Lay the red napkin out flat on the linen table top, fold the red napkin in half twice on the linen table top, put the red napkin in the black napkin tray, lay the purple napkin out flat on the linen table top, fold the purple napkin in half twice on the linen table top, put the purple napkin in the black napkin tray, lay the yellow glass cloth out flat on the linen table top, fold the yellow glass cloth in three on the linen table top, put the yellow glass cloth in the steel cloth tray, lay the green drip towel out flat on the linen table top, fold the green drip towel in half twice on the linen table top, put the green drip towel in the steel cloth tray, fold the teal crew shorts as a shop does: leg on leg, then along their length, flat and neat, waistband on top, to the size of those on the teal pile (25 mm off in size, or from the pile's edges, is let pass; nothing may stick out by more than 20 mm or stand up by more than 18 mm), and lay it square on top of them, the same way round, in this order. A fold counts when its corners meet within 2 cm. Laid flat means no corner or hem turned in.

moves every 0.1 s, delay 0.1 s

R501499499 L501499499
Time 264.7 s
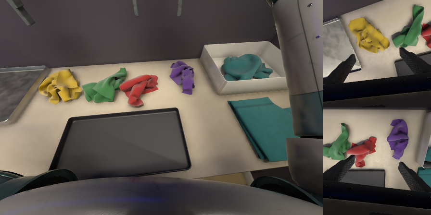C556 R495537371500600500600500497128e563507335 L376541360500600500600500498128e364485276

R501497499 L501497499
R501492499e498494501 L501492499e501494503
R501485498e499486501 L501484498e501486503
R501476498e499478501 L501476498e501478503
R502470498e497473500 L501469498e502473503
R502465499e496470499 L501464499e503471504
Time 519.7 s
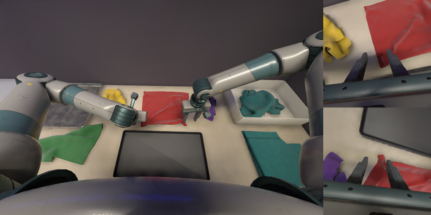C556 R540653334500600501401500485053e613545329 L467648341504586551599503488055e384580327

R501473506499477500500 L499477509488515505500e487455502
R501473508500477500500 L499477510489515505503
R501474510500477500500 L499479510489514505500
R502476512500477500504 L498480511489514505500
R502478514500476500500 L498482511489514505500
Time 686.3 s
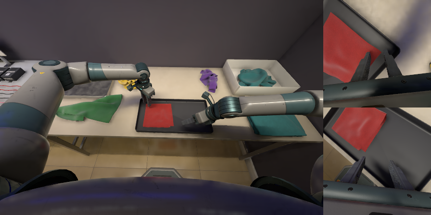C556 R537653332460588525584524549069e643569300 L473664371500600500430500571037e399574336

R500500498
hold
R499500498500500500497
hold
R499499499
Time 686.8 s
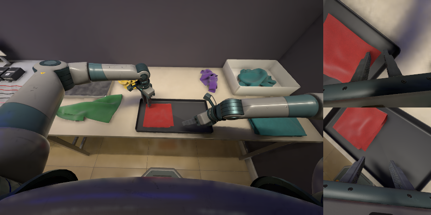C556 R538653331459587526583524551071e645570298 L474664371500600500431500573037e399574336

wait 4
R499499499 L498499500
hold
hold
L498499499
hold
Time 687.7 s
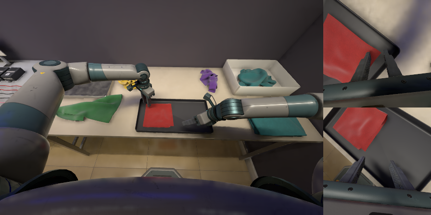C556 R537653331459587526583524551071e645570298 L473664371500600500431500572037e399574336

hold
hold
L499505499
L499510498
L499515498
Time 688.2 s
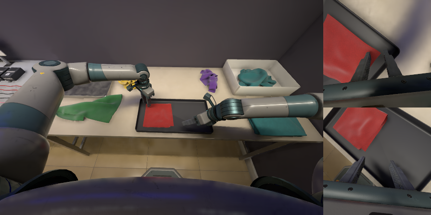C556 R537653331459587526583524551071e645570298 L473665371500600500431500572037e399574336

L499515499
L499511499
hold
hold
hold
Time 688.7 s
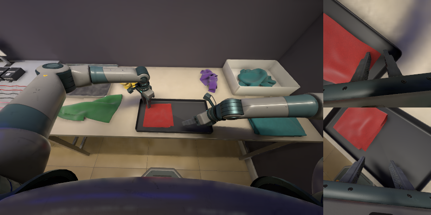C556 R537653332459587526583524551071e645570298 L473669371500600499431500572037e399577336

L499505498501500500496
L500505497501500500492
L500505497
L500505497500500500494
L500505497
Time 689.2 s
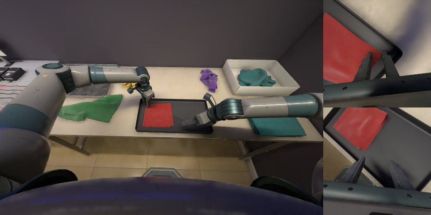C556 R537653332459587526583524551071e645570298 L473669371501600500431501573024e399577336

L500505497500500500496
L500505496
L500505496501500501495
L500505496
L500505496500500501496
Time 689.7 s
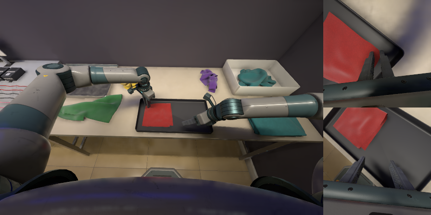C556 R537653332459587526583524551071e645570298 L474669370501600500431501573016e399577336

L500505496500500500500
L500505496500500500493
L501505495500500500494
L501505495500500500495
L502505495
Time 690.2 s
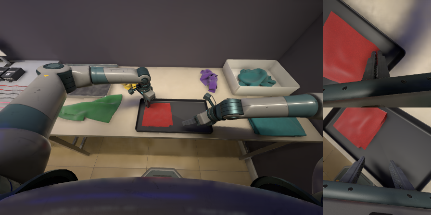C556 R537653332459587526583524551071e645570298 L474669369500600500431500572001e400577336

hold
hold
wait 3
L499503497
L499500497500500500526
L500496496
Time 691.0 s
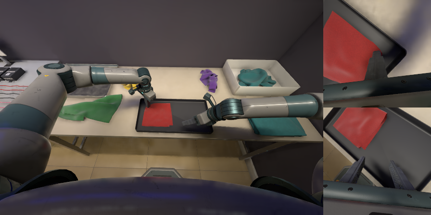C556 R537653332459587526583524551071e645570298 L475669369500600500431500573000e400577336

L501493496500500500540
L503492496500500499530
L505493494500500499514
L505496494
L504498494
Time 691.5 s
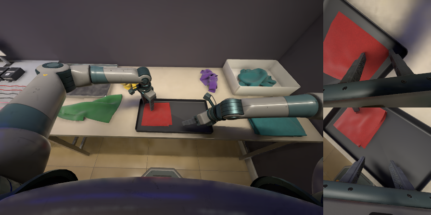C556 R537653331459587526583524551071e645570298 L476667367500600500431500573068e400576336

hold
L501499497
hold
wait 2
L499503499
L499506499
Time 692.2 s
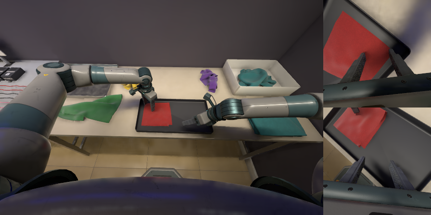C556 R537653331459587526583524551071e645570298 L477666366501600500431500573068e400576336

L499509499
L500510499
hold
hold
hold
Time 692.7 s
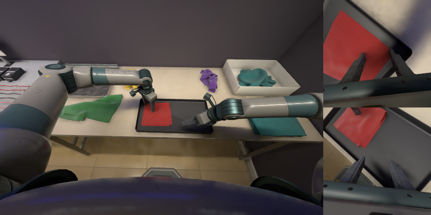C556 R537653332459587526583524551071e645570298 L477669366500600500431500573068e401578336

hold
L499504499499500500490
L499504499499500500490
L499504499499500500503
hold
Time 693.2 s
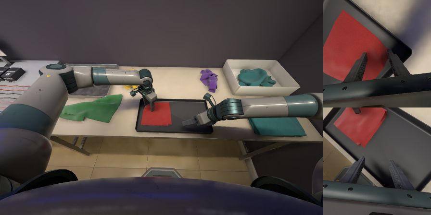C556 R537653332459587526583524551071e645570298 L477669366500600500431499573058e401578336

L499504498500500499493
L499504498500500499490
L499504498499500499490
L499504498499500500503
hold
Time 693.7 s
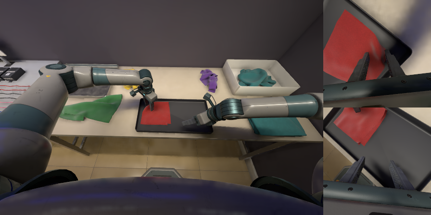C556 R537653332459587526583524551071e645570298 L477669366500600501431499573045e401578336

hold
L498504499499500499490
L498504499499500499490
L498504499500500499497
L499504498
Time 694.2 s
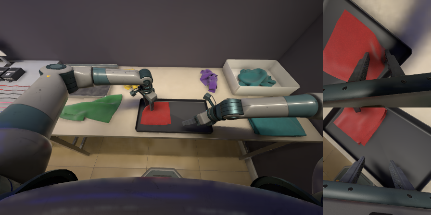C556 R537653332459587526583524551071e645570298 L477669367500600500431500573045e401578336

L499504498500500500491
hold
hold
hold
L499504498499499500493
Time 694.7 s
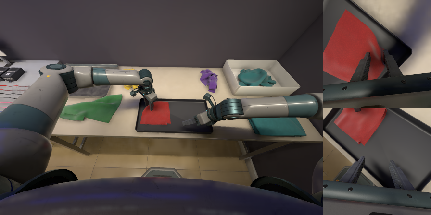C556 R537653332459587526583524551071e645570298 L477669367500600501432499573039e401578336

hold
hold
L498504498499500499500
L498504498499500499492
hold
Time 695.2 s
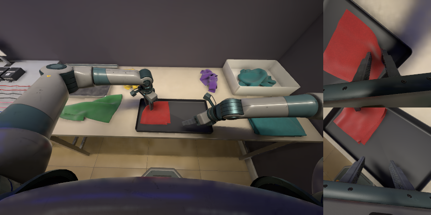C556 R537653332459587526583524551071e645570298 L477669367500600501431499572032e401578337

hold
hold
L499504498499500500493
hold
hold
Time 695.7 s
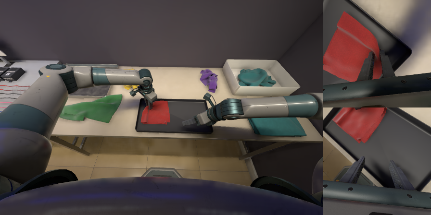C556 R537653332459587526583524551071e645570298 L477669367500600500431500572019e401578336

hold
L499504497500500500492
hold
hold
hold
L499504498499500499494
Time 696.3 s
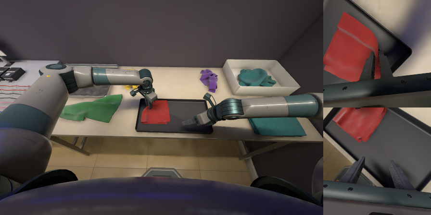C556 R537653332459587526583524551071e645570298 L477669367500600501431499573013e401578336

L499504498499500499494
hold
hold
hold
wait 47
L499499498
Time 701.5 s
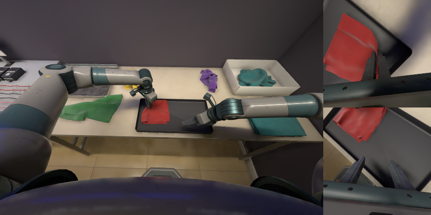C556 R537653332459587526583524551071e645570298 L477669367501600500431500573006e401578336

L499492498
L499483497500500500490
L500473497
L502467495
L504466494
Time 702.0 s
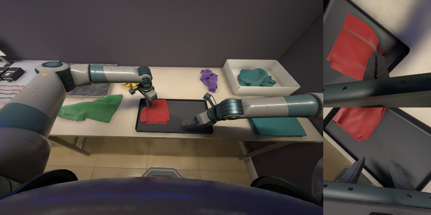C556 R537653331459587526583524551071e645570298 L477663366501600500431500573003e400575336

L506466492
L507467491e504480505
L509468489
L510469487
L511471486
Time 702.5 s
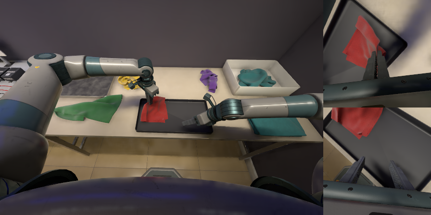C556 R537653331459587526583524551071e645570298 L480650362501600500431500572003e400568338

L512472485
L513473484
L514473483
R499499499 L516475482
L516476482
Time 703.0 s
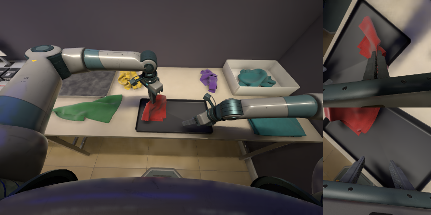C556 R537653331459587526583524551071e645570298 L487638356501600500431500573003e403561340

L515480483
L511485486
L506492491
L502496495
hold
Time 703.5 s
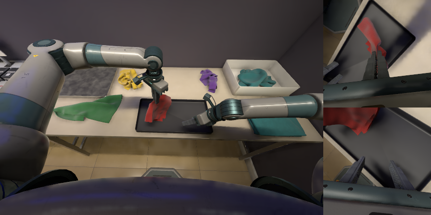C556 R537653331459587526583524551071e645570298 L491633351500600500431500573003e406559341

hold
hold
hold
hold
hold
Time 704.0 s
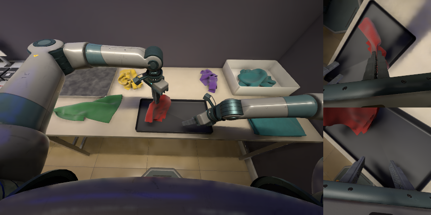C556 R537653331459587526583524551071e645570298 L491633351500600500431500573003e407559341

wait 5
L496502502498500499500
L493506506497500497500
L488511511494500494500
L485516514492500492500
L483520516492500492500
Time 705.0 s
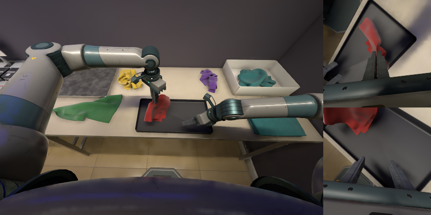C556 R537653331459587526583524551071e645570298 L489635353504600495431506572003e404560340

L483523517493500493500
L483525516495500494500
L483526515495500495500
L484527514496500495500
L484528514496500496500
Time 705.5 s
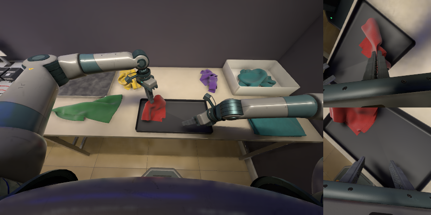C556 R537653331459587526583524551071e645570298 L482645360513598486433520571003e396569336

L484529515e496514495
L484529515501500500500
L484529516503500502500
L484529515505500504500
L485528514508500507500
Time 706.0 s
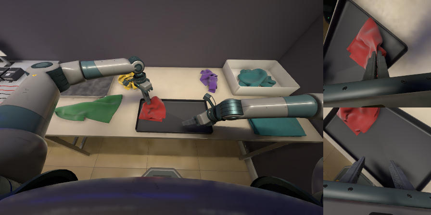C556 R537653331459587526583524551071e645570298 L476657367515598484433522571003e394575334

L487525512511500510500
L490519510512500511500
L493512507511500510500
hold
L498502501504500503500
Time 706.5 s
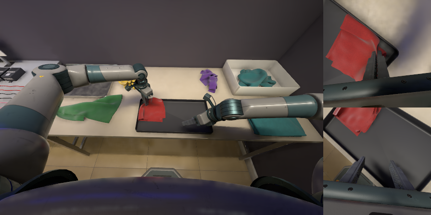C556 R537653331459587526583524551071e645570298 L472666372502600498431503573003e397577335

hold
hold
hold
L500502499
L500505499
L500507499
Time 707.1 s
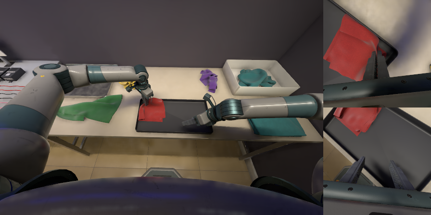C556 R537653331459587526583524551071e645570298 L471667372500600500431500573003e398577335

L499507499
L499505499
hold
hold
L500501499500500500515
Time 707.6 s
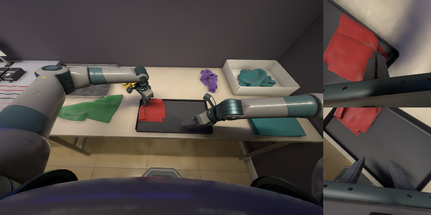C556 R537653331459587526583524551071e645570298 L471669372500600500431500573003e398578335

L501501498500500500509
L502501496500500500507
L503501495
L503501494500500500509
L504501493
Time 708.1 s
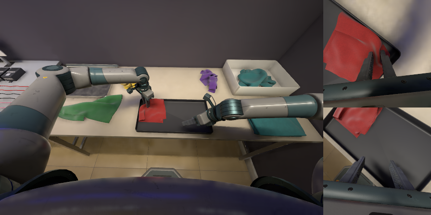C556 R537653331459587526583524551071e645570298 L472669371500600500431500573030e399578335

L504501493500500500509
L505501493
L505501494500500500509
L505501493
L505502493500500500509
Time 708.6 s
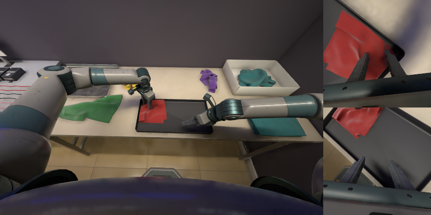C556 R537653331459587526583524551071e645570298 L474669369500600500431500573048e399579335

L505501493
L504501493500500500509
L504501493
L504502493499500500509
L505502493
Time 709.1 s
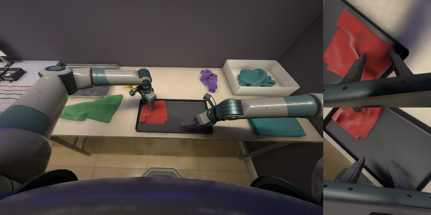C556 R537653331459587526583524551071e645570298 L476669367500600500431500572073e400579335

L505501494
L503501495
hold
L500501497
hold
hold
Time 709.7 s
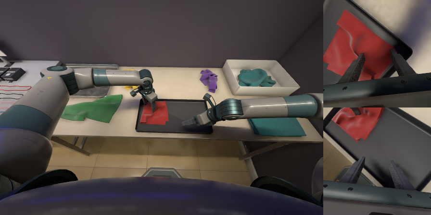C556 R537653331459587526583524551071e645570298 L477669366500600500431500572073e401579336

L500497498
L500492498
L499484498500499500500
L499476498500497500500
L500471499500491499500e497484503
L501468499500485499500
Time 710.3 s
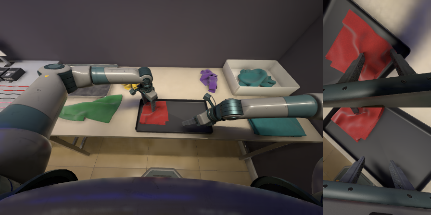C556 R537653331459587526583524551071e645570298 L477664365500600500430500571074e400577336

L503468500500480500500
L505467500500478500500
L508466501500477500500
L509465501500477500500
L510464501500477500500
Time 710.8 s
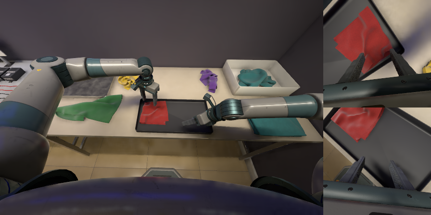C556 R537653331459587526583524551071e645570298 L480651366501600500412500548074e400571337

L511465501500478500500
L510469500500481500500
L508475501500485500500
L505484500
hold
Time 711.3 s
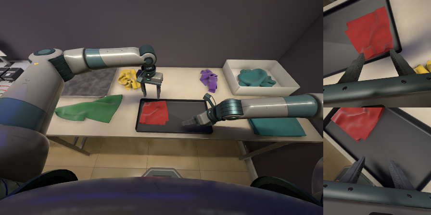C556 R537653331459587526583524551071e645570298 L484639367500600500402500522074e403565339

hold
L499498499500499500500
hold
hold
hold
R502499502498503498500 L504507502500499500503
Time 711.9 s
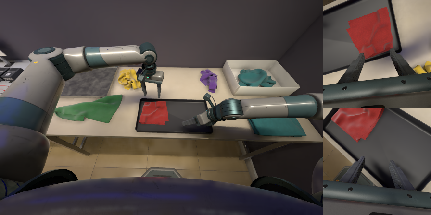C556 R537653331459587526583524551071e645570298 L484637367500600500402500520074e403564340

R505498505496505497503 L509515505500497500494
R508497510493509494500 L515526510500494500500
R512497513490511492495 L518532513500492500494
R513496516489513491500 L519535513500491500500e526519504
R513496517488514490500e482482526 L517533512501490500500
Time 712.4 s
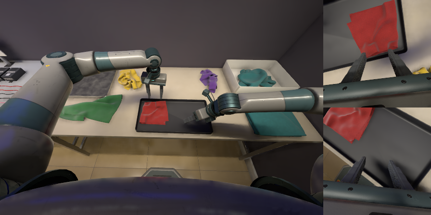C556 R540653335467592522589522540067e643568301 L489646370500600499401500513064e409569341

R512495518488514490500 L513528508501491500500
R511495518489515489500 L509523505501493500500
R510495519489515489500 L504519503
R509494520490515489500 L503517501501498499503
R509494521490515489500 L502514500
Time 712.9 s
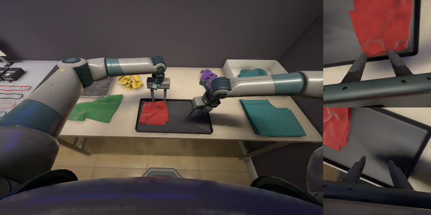C556 R546651343484598511597513518067e635561311 L494657374500600500400500503065e416575341

R508494521491514489500 L501511499500500500495
R507495518492513491500 L501507499
R505495514494510493500 L500504499
R503497508496506495500
hold
